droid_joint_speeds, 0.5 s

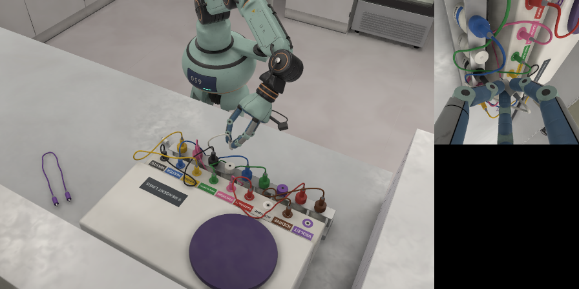R joints -49 47 56 -49 68 91, 574 418 201, 61 -28 -74, 67 -32 67, 9, tips 0 -12 146, 14 5 148, -11 3 149. Torso joints 298. Base. Camera 1342 798 1027, -62 -35 -70, -50 87 1

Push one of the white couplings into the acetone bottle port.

[-0.08, 0.02, 0.13, -0.26, 0.04, 0.20, 1.00, 0.000, 0.000, 0.000, 0.000, 0.000, 0.000, 0.000, 0.000, 0.000, 0.000, 0.000, 0.000, 0.000]
